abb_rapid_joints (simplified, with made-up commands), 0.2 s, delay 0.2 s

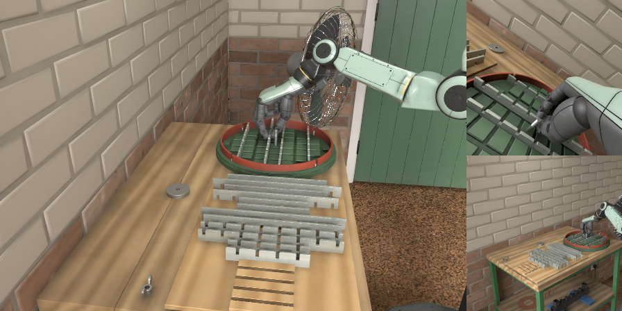R joints 50 6 96 26 -69 -34, 496 -335 41, 10 4 -99, 95 -30 8, 0, tips 19 49 147, 30 67 149, 7 66 149, -13 51 67. Torso joints 768. Base. Camera 776 733 514, -14 -88 -44, -99 16 -1
MoveAbsJ [50.2,6.2,96.1,25.7,-68.8,-33.8], v10, fine, tool0;
g_MoveTo 0.0;
Set_thumb [18.9,48.9,147.4];
Set_index [29.6,66.5,149.1];
Set_middle [7.0,66.5,148.9];
Set_ring [-13.3,51.4,67.4];
Set_torso [768.0];
Set_base [0.0,0.0,0.0];

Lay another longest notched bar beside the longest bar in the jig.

MoveAbsJ [50.2,6.3,95.5,25.8,-68.3,-34.0], v20, fine, tool0;
Set_thumb [21.3,73.2,136.4];
Set_index [27.2,51.5,142.3];
Set_middle [6.7,55.0,143.2];
Set_ring [-13.3,50.5,67.9];
